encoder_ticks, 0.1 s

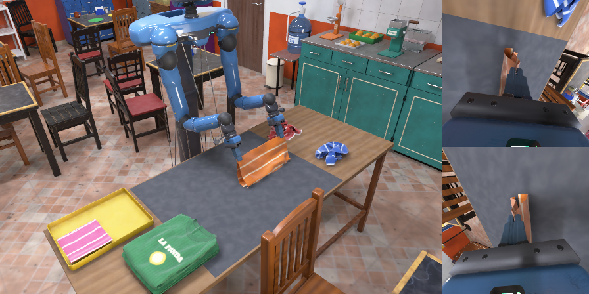R joints -12 7 110 -5 -89 -79, 558 -138 945, 47 0 -88, -88 1 -47, 2. L joints -3 6 112 -2 -90 -87, 558 195 945, 47 0 -88, 88 0 47, 2. Torso joints 721. Base. Camera 1606 -1106 1981, -64 52 -56, 65 76 -3
1916,2127,3303,1989,1030,1144,2,2011,2117,3317,2030,1028,1056,2,721,0,0,2048

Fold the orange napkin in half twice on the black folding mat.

1909,2077,3333,1984,1057,1153,0,2006,2067,3344,2027,1058,1061,1,721,0,0,2048
